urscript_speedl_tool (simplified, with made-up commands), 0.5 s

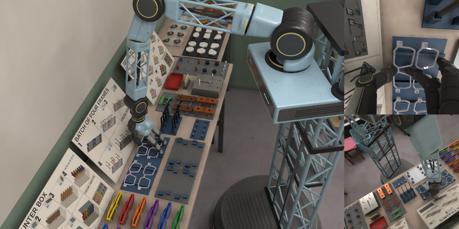R -231 1363 1171, 0 100 0, 96 0 -28, 18, tips 0 -23 175, 30 98 175, 0 18 177, -30 98 175. Camera 1390, -5 71 71, 100 7 0

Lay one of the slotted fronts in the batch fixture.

speedl(in_tool([-0.007, 0.014, -0.063, 0.00, 0.00, 0.00]), a=5)
rq_move(250)
set_thumb([0.000, 0.000, 0.000])
set_index([0.000, 0.000, 0.000])
set_middle([0.000, 0.000, 0.000])
set_ring([0.000, 0.000, 0.000])
